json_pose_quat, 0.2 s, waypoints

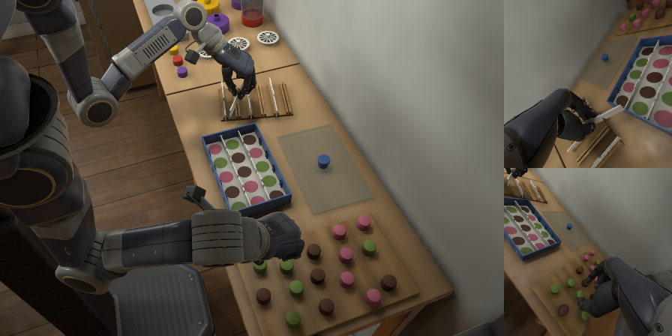R 378 -260 163, 0 0 -100, 92 39 0, 18, tips 15 24 124, 15 70 125, 6 43 74, -10 40 66, -21 39 60. L 454 234 99, 0 0 -100, -89 45 0, 1, tips 15 -38 125, 24 -53 126, 6 -55 125, -10 -40 64, -22 -39 58. Base. Camera 249 -578 852, 18 59 -79, 96 -29 0
{"right": {"position": [0.378, -0.260, 0.163], "rotation": [0.001, -0.553, -0.833, 0.000], "gripper": 0.018, "thumb": [0.015, 0.024, 0.124], "index": [0.015, 0.070, 0.125], "middle": [0.006, 0.043, 0.074], "ring": [-0.010, 0.040, 0.066], "little": [-0.021, 0.039, 0.060]}, "left": {"position": [0.454, 0.234, 0.099], "rotation": [0.002, -0.525, 0.851, 0.002], "gripper": 0.001, "thumb": [0.015, -0.038, 0.125], "index": [0.024, -0.053, 0.126], "middle": [0.006, -0.055, 0.125], "ring": [-0.010, -0.040, 0.064], "little": [-0.022, -0.039, 0.058]}, "base": [0.000, 0.000, 0.000]}

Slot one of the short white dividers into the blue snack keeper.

{"right": {"position": [0.377, -0.260, 0.163], "rotation": [0.001, -0.556, -0.831, 0.000], "gripper": 0.017, "thumb": [0.015, 0.024, 0.125], "index": [0.016, 0.070, 0.125], "middle": [0.006, 0.043, 0.073], "ring": [-0.010, 0.040, 0.065]}, "left": {"position": [0.441, 0.127, 0.101], "rotation": [0.001, -0.340, 0.940, 0.001], "gripper": 0.000, "thumb": [0.015, -0.040, 0.124], "index": [0.024, -0.050, 0.125], "middle": [0.006, -0.054, 0.125], "little": [-0.021, -0.039, 0.058]}}
